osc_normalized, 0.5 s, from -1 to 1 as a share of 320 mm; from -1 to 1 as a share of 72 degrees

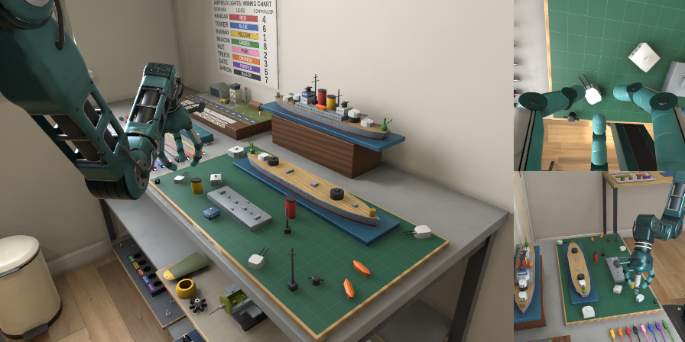R 393 330 71, 6 -6 -100, -37 -93 3, 41, tips 0 -29 153, 25 14 152, -25 14 152. Base. Camera 57 -527 491, 49 74 -46, 82 -57 -5

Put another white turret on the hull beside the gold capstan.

[-0.031, 0.015, -0.064, 0.025, 0.023, -0.034, 0.45, 0.000, 0.000, 0.000, 0.000, 0.000, 0.000, 0.000, 0.000, 0.000, 0.000, 0.000, 0.000]
